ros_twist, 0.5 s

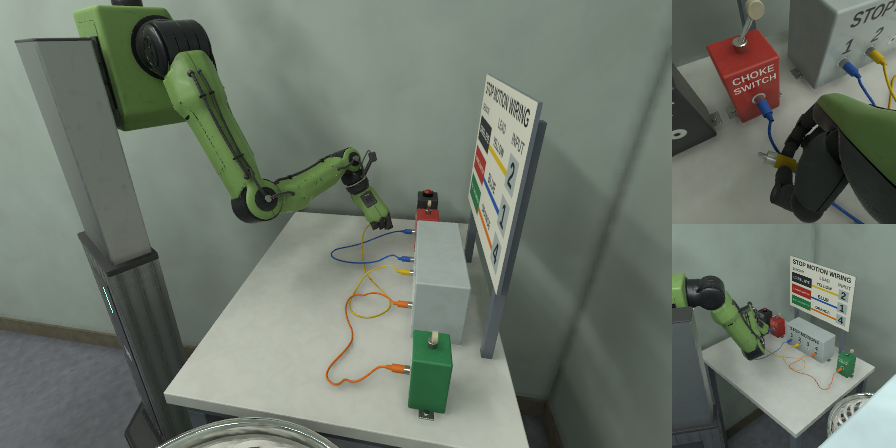R 489 -368 919, 49 19 -85, -22 -92 -33, 1, tips 17 34 106, 19 57 108, 6 44 63, -10 43 56. Base. Camera -275 -969 1406, 62 64 -45, 71 -70 -2

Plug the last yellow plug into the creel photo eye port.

twist: {linear: {x: 0.053, y: 0.023, z: -0.002}, angular: {x: 0.21, y: 0.09, z: -0.47}}
gripper: {position: 0.000}
thumb: {thumb_x: 0.000, thumb_y: 0.000, thumb_z: 0.000}
index: {index_x: 0.000, index_y: 0.000, index_z: 0.000}
middle: {middle_x: 0.000, middle_y: 0.000, middle_z: 0.000}
ring: {ring_x: 0.000, ring_y: 0.000, ring_z: 0.000}
cmd_vel: {linear: {x: 0.000, y: 0.000}, angular: {z: 0.000}}
